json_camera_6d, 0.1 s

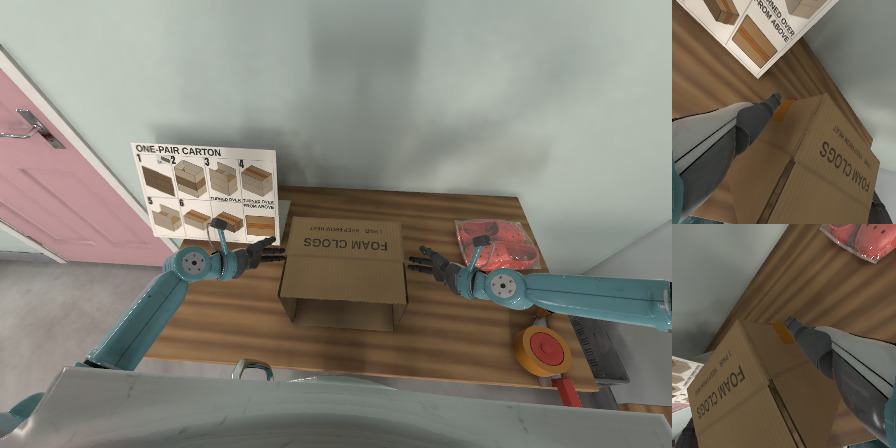R 157 99 654, -96 -5 27, 27 5 96, 29, tips 56 104 74, 27 141 100, 4 154 102. L -111 82 666, 98 7 18, 18 -3 -98, 28, tips 55 -104 74, 26 -140 101, 4 -153 102. Base. Head 4 54. Camera 1568, 0 -59 -81
{"right": {"position": [0.157, 0.099, 0.654], "rotation": [0.060, -0.997, 0.038, 0.269, 0.053, 0.962], "gripper": 0.029, "thumb": [0.056, 0.104, 0.074], "index": [0.027, 0.141, 0.100], "middle": [0.004, 0.154, 0.102]}, "left": {"position": [-0.111, 0.082, 0.666], "rotation": [0.066, -0.997, 0.042, 0.184, -0.029, -0.982], "gripper": 0.028, "thumb": [0.055, -0.104, 0.074], "index": [0.026, -0.140, 0.101], "middle": [0.004, -0.153, 0.102]}, "base": [0.000, 0.000, 0.000], "head": [0.070, 0.942]}

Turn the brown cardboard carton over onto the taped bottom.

{"right": {"position": [0.156, 0.114, 0.655], "rotation": [0.055, -0.990, -0.127, 0.275, -0.107, 0.955], "gripper": 0.029, "thumb": [0.056, 0.104, 0.074], "index": [0.027, 0.145, 0.095], "middle": [0.004, 0.154, 0.102]}, "left": {"position": [-0.112, 0.098, 0.667], "rotation": [0.055, -0.991, -0.124, 0.171, 0.132, -0.976], "gripper": 0.028, "thumb": [0.055, -0.104, 0.074], "index": [0.027, -0.143, 0.097], "middle": [0.004, -0.153, 0.102]}, "base": [0.000, 0.000, 0.000], "head": [0.068, 0.943]}
